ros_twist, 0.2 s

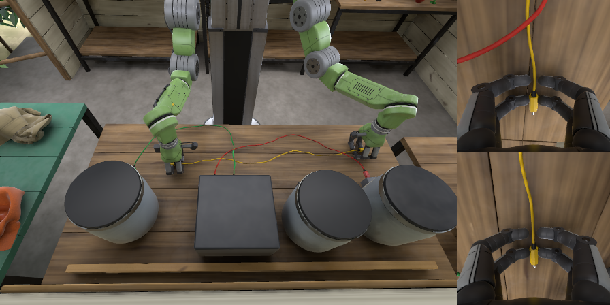R 538 -250 -1, 0 0 -100, 100 8 0, 10, tips 18 -14 131, 18 12 130, -18 14 131, -18 -14 131. L 481 469 -2, -1 0 -100, -100 -7 1, 9, tips 18 13 131, 18 -12 131, -18 -14 131, -18 14 131. Base. Camera 943 -81 709, -55 3 -84, 2 100 2

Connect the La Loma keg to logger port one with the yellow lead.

right_twist: {linear: {x: 0.000, y: 0.000, z: 0.000}, angular: {x: 0.00, y: 0.00, z: 0.00}}
right_gripper: {position: 0.002}
right_thumb: {thumb_x: 0.000, thumb_y: 0.013, thumb_z: 0.000}
right_index: {index_x: 0.000, index_y: -0.016, index_z: 0.000}
right_middle: {middle_x: 0.000, middle_y: 0.019, middle_z: 0.006}
right_ring: {ring_x: 0.000, ring_y: -0.019, ring_z: 0.006}
left_twist: {linear: {x: 0.000, y: 0.000, z: 0.000}, angular: {x: 0.00, y: 0.00, z: 0.00}}
left_gripper: {position: 0.001}
left_thumb: {thumb_x: 0.000, thumb_y: -0.017, thumb_z: 0.000}
left_index: {index_x: 0.000, index_y: 0.016, index_z: 0.000}
left_middle: {middle_x: 0.000, middle_y: -0.022, middle_z: 0.003}
left_ring: {ring_x: 0.000, ring_y: 0.020, ring_z: -0.004}
cmd_vel: {linear: {x: 0.000, y: 0.000}, angular: {z: 0.00}}
